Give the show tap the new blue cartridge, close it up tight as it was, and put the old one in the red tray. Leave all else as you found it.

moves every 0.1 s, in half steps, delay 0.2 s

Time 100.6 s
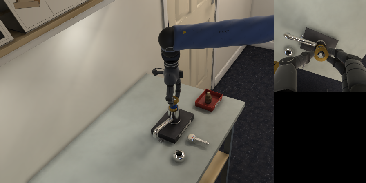C537 R517715518500600500528500596039t500470676i515531678m485532678e618613469

R499506494
R499506494
R498506496
R500506497
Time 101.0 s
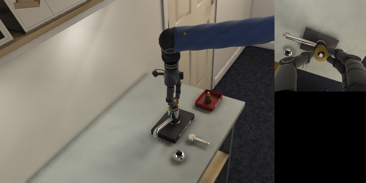C537 R517716518500600500528500596039t500470676i515531678m485532678e618613469

R500506497
R501506496
R501508496
R500508497
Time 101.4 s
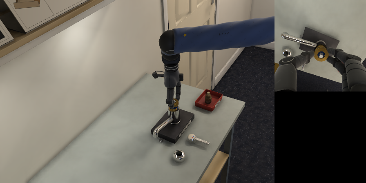C537 R517718518500600500528500596039t500470676i515531678m485532678e618614470

R498506496
R498506496
R500506497
R500506497
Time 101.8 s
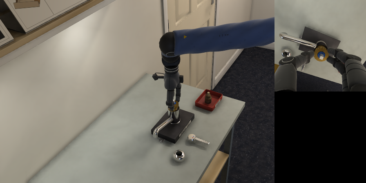C537 R517721518500600500528500596039t500470676i515531678m485532678e618616471

R500502497
hold
hold
R500500497500510500500
R498500499500526500500
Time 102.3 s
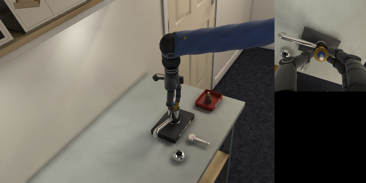C537 R517722518500600501528499596039t500470676i515531677m485532678e618616471

R498502499500546500500
R497502498500566500500
R497500500500584500500e500524517
R497502500500594500500
